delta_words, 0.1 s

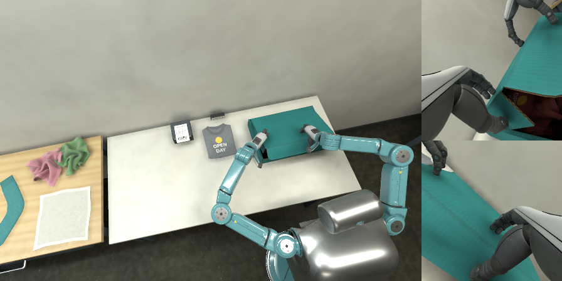R 438 1177 548, -1 100 2, -19 -2 98, 83, tips 15 -2 124, 21 95 126, 4 96 126. L 218 1204 559, 26 89 37, -52 46 -73, 50, tips 15 -14 124, 21 -78 125, 4 -79 125. Base. Camera 1344, -5 90 42, 100 5 0

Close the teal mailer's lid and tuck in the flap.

R down 3 away 1 tipaway 1 close 5t500505500i500496500m500495500 L right 0 tipaway 0 close 1t500500500i501503501m501500500 B500500500
